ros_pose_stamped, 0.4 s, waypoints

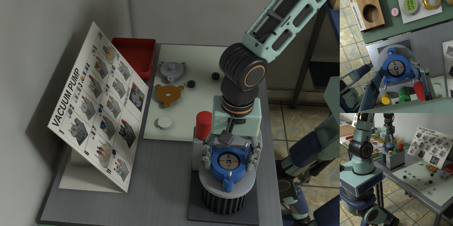R 437 143 161, 1 4 -100, 98 -19 0, 82. Base. Camera 602 641 873, -4 -68 -73, -100 9 -2
pose: {position: {x: 0.4366, y: 0.1429, z: 0.1614}, orientation: {x: -0.771, y: -0.637, z: -0.015, w: 0.013}}
gripper: {position: 0.0815}
base: {forward: 0.0000, left: 0.0000, turn_left: 0.000}

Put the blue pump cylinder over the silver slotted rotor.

pose: {position: {x: 0.4366, y: 0.1429, z: 0.1614}, orientation: {x: -0.772, y: -0.636, z: -0.013, w: 0.009}}
gripper: {position: 0.0957}
base: {forward: 0.0004, left: 0.0000, turn_left: 0.000}
